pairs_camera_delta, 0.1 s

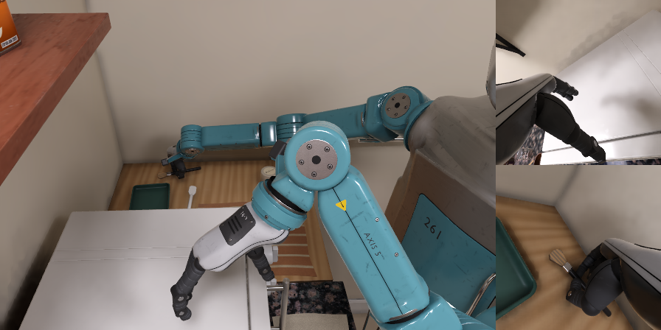R -226 30 1289, -5 79 61, -49 -56 67, 0, tips 18 35 106, 19 55 108, 7 44 66. L -27 160 522, 0 80 60, 92 -24 32, 96, tips 15 12 123, 21 -106 124, 4 -106 125. Base. Camera 1704, 0 -80 -60

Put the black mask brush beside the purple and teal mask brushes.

R: position x=+0 y=-2 z=-2 rotation rx=+0.0 ry=+0.0 rz=-0.1 thumb thumb_x=+0 thumb_y=+2 thumb_z=-1 index index_x=+1 index_y=-3 index_z=-1 middle middle_x=+0 middle_y=+0 middle_z=-1 | L: position x=+0 y=+0 z=+0 | base forward=+0 left=+0 turn_left=+0.0
